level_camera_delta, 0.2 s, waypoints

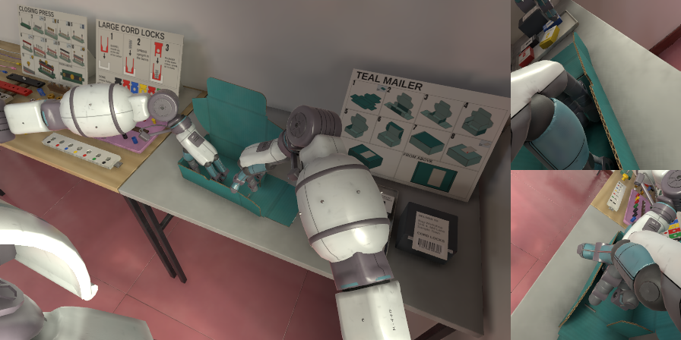R -9 619 495, 1 100 1, -91 0 42, 0, tips 73 103 113, 24 73 157, 8 55 93. L -179 726 632, 1 100 4, -86 -1 52, 54, tips 21 -20 153, 29 -92 153, 6 -96 154. Base. Camera 1548, -2 74 67, 100 3 0

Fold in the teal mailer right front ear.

R497505498500502500500t460454489i501494499m500500500 L497515502503500503503t501500500i500492502m500500500 B500500500
